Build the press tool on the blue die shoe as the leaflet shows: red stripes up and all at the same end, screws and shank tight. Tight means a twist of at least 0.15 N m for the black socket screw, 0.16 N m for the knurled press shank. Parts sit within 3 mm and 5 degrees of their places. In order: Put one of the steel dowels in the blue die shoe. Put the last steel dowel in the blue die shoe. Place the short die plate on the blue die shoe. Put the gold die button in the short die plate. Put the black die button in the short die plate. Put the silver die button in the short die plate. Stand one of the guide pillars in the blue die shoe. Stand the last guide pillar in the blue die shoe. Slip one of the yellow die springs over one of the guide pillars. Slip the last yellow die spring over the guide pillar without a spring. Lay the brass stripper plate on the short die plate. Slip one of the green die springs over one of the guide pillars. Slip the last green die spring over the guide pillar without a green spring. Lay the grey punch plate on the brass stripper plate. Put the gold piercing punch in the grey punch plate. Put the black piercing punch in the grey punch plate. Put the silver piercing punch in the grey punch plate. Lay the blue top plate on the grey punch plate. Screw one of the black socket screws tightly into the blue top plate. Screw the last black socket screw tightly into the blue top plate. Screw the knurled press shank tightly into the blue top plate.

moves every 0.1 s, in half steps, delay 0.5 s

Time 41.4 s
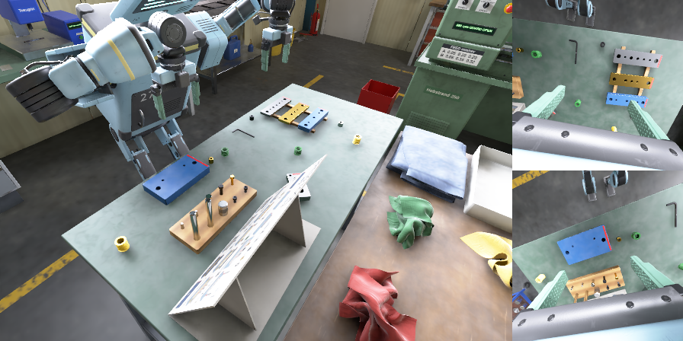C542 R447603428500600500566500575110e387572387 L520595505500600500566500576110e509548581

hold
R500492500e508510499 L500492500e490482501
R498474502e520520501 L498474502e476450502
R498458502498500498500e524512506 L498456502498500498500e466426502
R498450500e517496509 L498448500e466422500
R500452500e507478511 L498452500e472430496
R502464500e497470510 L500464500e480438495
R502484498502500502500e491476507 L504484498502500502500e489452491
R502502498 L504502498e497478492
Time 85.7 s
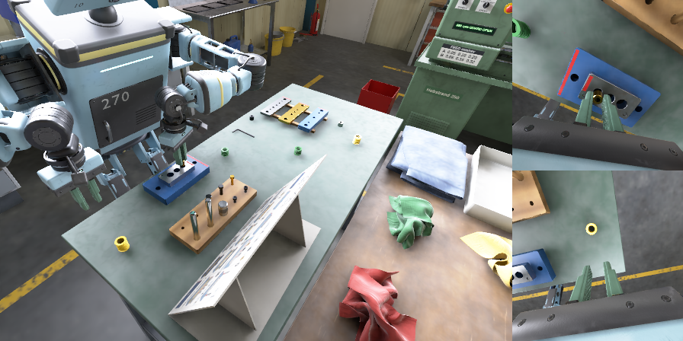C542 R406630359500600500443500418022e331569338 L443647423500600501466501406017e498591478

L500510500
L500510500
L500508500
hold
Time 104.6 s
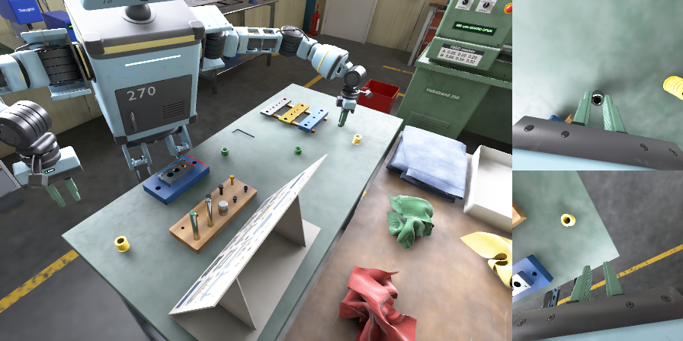C542 R392629360500600500422500437022e316571374 L601661517500600501490501400021e536587553

L442438466500502500500
L423460451500504500500
L410484442500504502500
L404498440500504502500
L404500440500504502500
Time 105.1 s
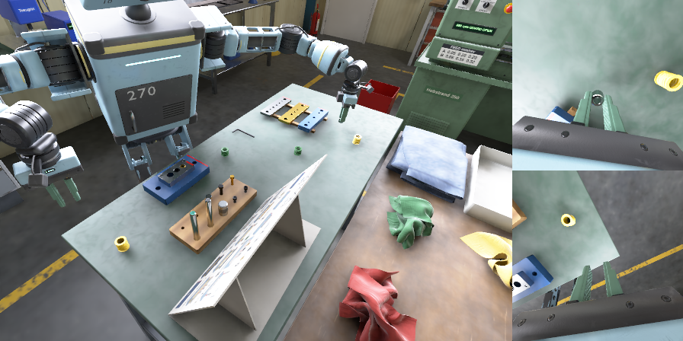C542 R392629360500600500422500437022e316571374 L598651515501600501490501400021e535584556

L404500438500504502500
L404500438500504502500
L404500440500504502500
L406500440500504502500
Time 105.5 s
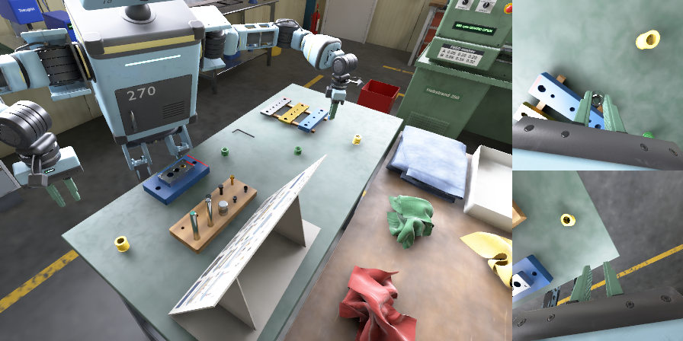C542 R392629360500600500422500437022e316571374 L582646505501600501488501401021e532582561

L406498440500504502500
L404498438498504502500
L404498440498506500500e521510453
L406498442e524508445
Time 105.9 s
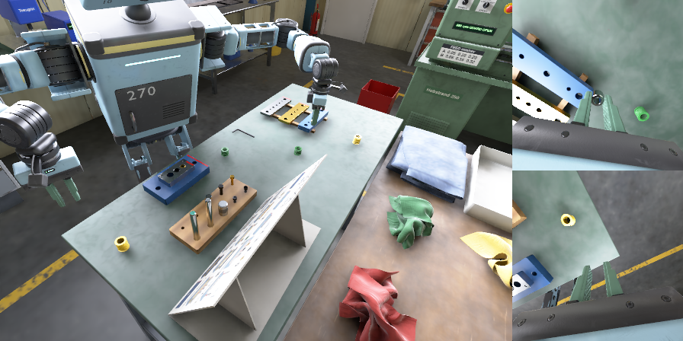C542 R392629360500600500422500437022e316571374 L561646491501600501485501401021e532581562

L406496442500504500500
L406500442500504502500
L406498442500504502500
L406498442500504502500
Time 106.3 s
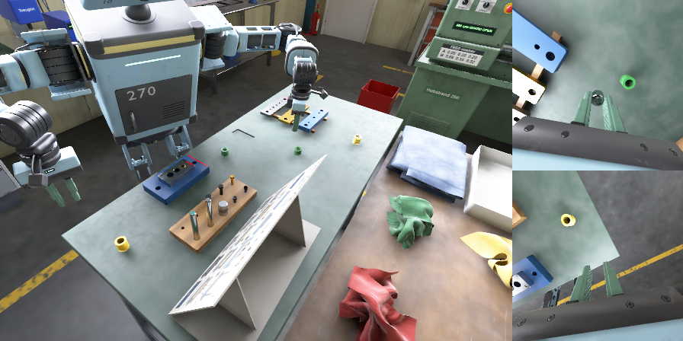C542 R392629360500600500422500437022e316571374 L538645477501600500481501402021e536584553

L406498442500504500500
L408498440500506500500
L408498440e496516385
L408498442500504502500e486512383
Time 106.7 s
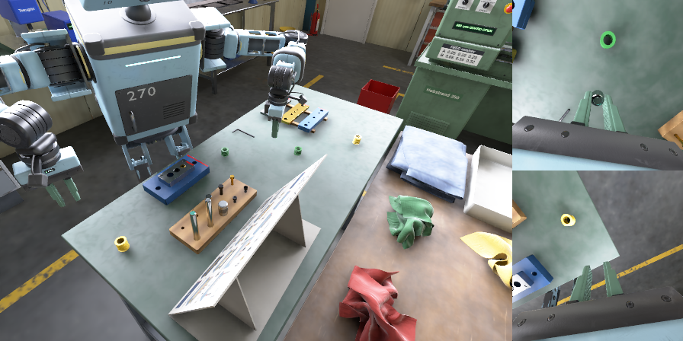C542 R392629360500600500422500437022e316571374 L520645465501600500479500402021e540587542

L406498442500504500500e478512382
L404498440500504500500
L406496440500504500500
L404498442500504502500
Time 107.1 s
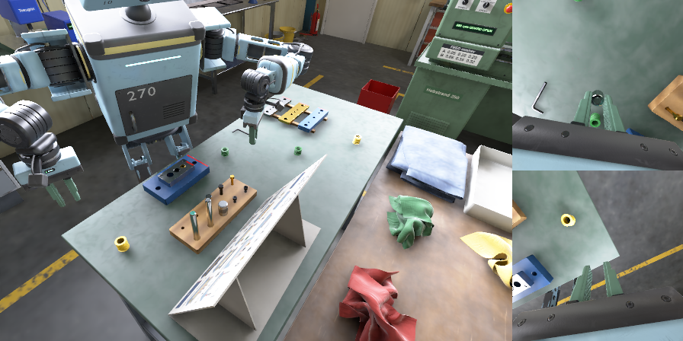C542 R392629360500600500422500437022e316571374 L500644452501600501475501403021e543592519

L404496440498504502500
L406496440498506500500
L406498440
L406498442500504500500
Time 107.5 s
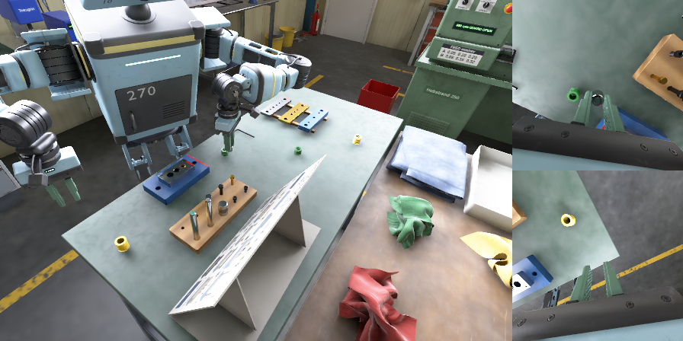C542 R392629360500600500422500437022e316571374 L479644439501600501473501404021e538595493

L410498444500504502500e425492427
L419500449498504502500
L441506460
L462514475498502500500
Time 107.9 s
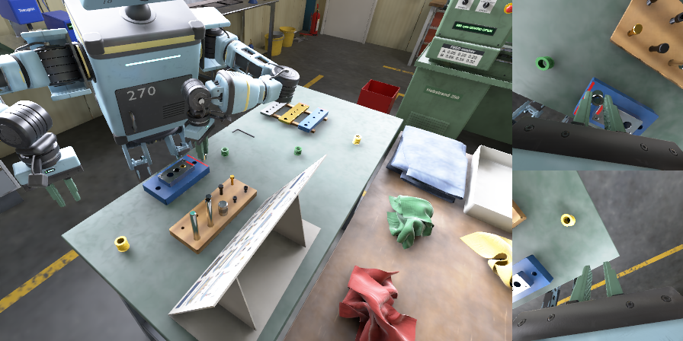C542 R392629360500600500422500437022e316571374 L458643426501600501469501405021e525597470

L483520489
L494520496
L500512498
L500504500
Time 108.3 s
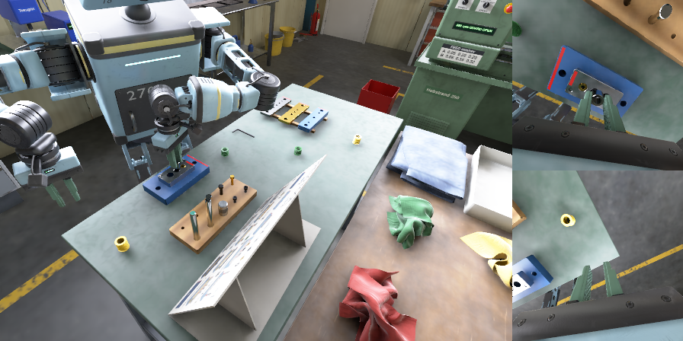C542 R392629360500600500422500437022e316571374 L440643414500600501467501406021e508596453

hold
hold
hold
L502500498
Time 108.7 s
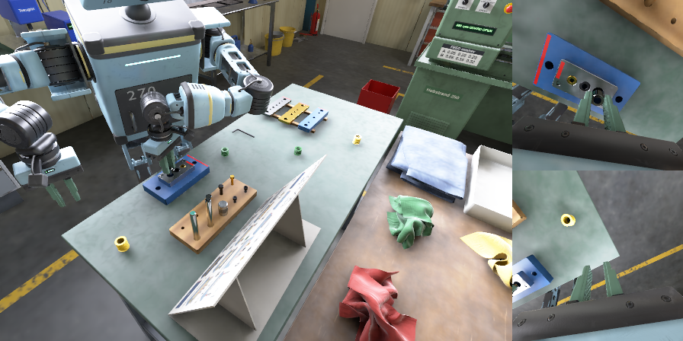C542 R392629360500600500422500437022e316571374 L436647412501600500466500406021e503598450

hold
L500502500502500502500
L500506500
L500508500500500500500
L500510500
L500510500
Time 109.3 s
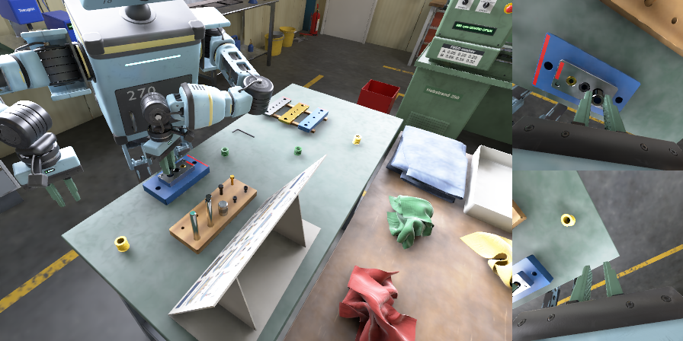C542 R392629360500600500422500437022e316571374 L436647412501600500466500406021e503598450

L500510500
L502510500
L502510500
hold
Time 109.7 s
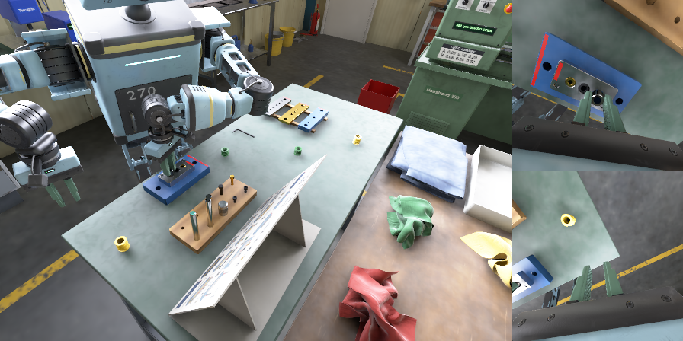C542 R392629360500600500422500437022e316571374 L436649412500600501466501406021e503599450

hold
L500500500
hold
R504500500500500500512 L500500500500500500525
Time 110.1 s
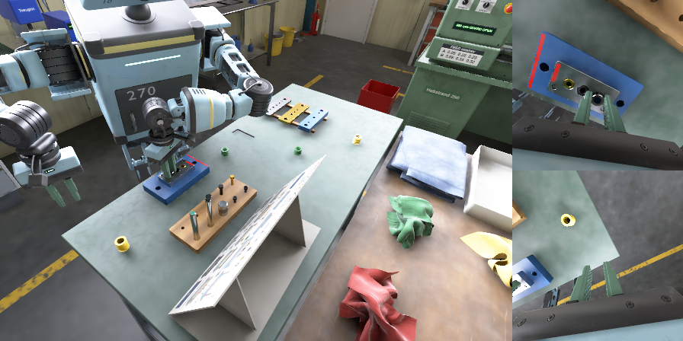C542 R392629360500600500422500437022e316571374 L436651412500600501466500406021e503600451

R526498502
R552496505 L502496500
R578494507 L510478505500498500500
R594492508 L525460512500496500500
R602492509 L557466524500492500500
R604492509e604480477 L586484538500486500500
